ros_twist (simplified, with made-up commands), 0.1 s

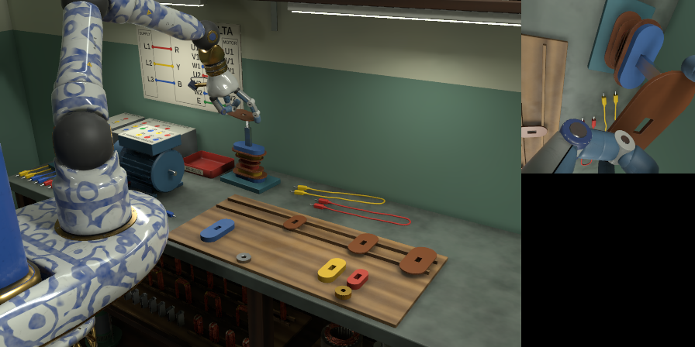R 609 90 224, 28 -8 -96, 92 -27 29, 101, tips 0 27 98, 67 35 145, -64 34 146. Base. Camera -528 -857 693, 73 55 -39, 59 -81 -3

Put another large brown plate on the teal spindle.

twist: {linear: {x: 0.122, y: 0.029, z: 0.002}, angular: {x: 0.00, y: 0.00, z: 0.53}}
gripper: {position: 0.087}
thumb: {thumb_x: 0.000, thumb_y: 0.000, thumb_z: 0.000}
index: {index_x: 0.000, index_y: 0.000, index_z: 0.000}
middle: {middle_x: 0.000, middle_y: 0.000, middle_z: 0.000}
cmd_vel: {linear: {x: 0.000, y: 0.000}, angular: {z: 0.00}}
